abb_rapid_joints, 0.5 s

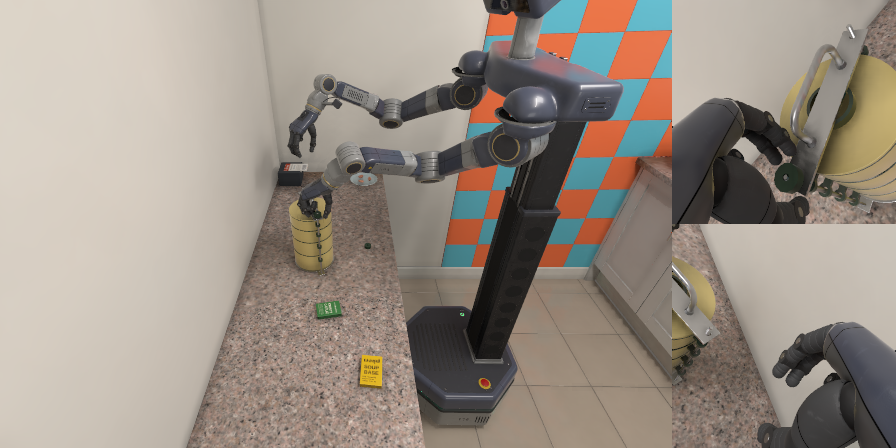R joints 29 69 -47 67 62 -81 -19, 639 -169 344, 0 0 -100, 77 64 0, 42, tips 15 19 125, 24 75 125, 6 75 125, -10 40 66, -21 39 60. L joints -49 58 68 88 -29 -81 -44, 580 101 257, 0 0 -100, -95 32 0, 37, tips 15 -21 124, 24 -73 126, 6 -73 125, -10 -41 66, -21 -40 59. Torso joints 710. Base. Camera 474 1012 872, 4 -81 -58, -100 -3 -3
T_ROB_R: MoveAbsJ [28.9,68.9,-47.3,66.6,61.7,-80.7,-18.6], vmax, fine, tool0;
T_ROB_R: g_MoveTo 41.5;
T_ROB_R: Set_thumb [14.6,18.7,124.5];
T_ROB_R: Set_index [23.9,75.1,125.3];
T_ROB_R: Set_middle [6.3,75.3,125.3];
T_ROB_R: Set_ring [-9.9,40.5,65.6];
T_ROB_R: Set_little [-21.5,38.9,59.8];
T_ROB_L: MoveAbsJ [-49.2,57.5,67.7,88.5,-29.1,-80.9,-43.6], vmax, fine, tool0;
T_ROB_L: g_MoveTo 37.1;
T_ROB_L: Set_thumb [14.8,-20.9,124.0];
T_ROB_L: Set_index [23.7,-72.9,125.7];
T_ROB_L: Set_middle [5.8,-73.1,125.3];
T_ROB_L: Set_ring [-9.6,-40.5,65.9];
T_ROB_L: Set_little [-21.0,-39.5,59.4];
Set_torso [710.1];
Set_base [0.0,0.0,0.0];

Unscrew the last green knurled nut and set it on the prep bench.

T_ROB_R: g_MoveTo 41.6;
T_ROB_R: Set_thumb [14.8,18.6,124.5];
T_ROB_R: Set_index [23.8,75.1,125.2];
T_ROB_R: Set_middle [6.3,75.4,125.2];
T_ROB_R: Set_ring [-9.9,40.4,65.7];
T_ROB_R: Set_little [-21.3,39.0,59.5];
T_ROB_L: MoveAbsJ [-47.5,57.6,67.5,87.8,-26.4,-83.2,-48.1], vmax, fine, tool0;
T_ROB_L: g_MoveTo 29.9;
T_ROB_L: Set_thumb [14.8,-24.4,124.0];
T_ROB_L: Set_index [23.7,-67.4,125.7];
T_ROB_L: Set_middle [5.8,-68.6,125.3];
T_ROB_L: Set_ring [-9.7,-40.6,65.4];
T_ROB_L: Set_little [-21.7,-39.5,58.7];
Set_base [0.1,0.1,0.0];
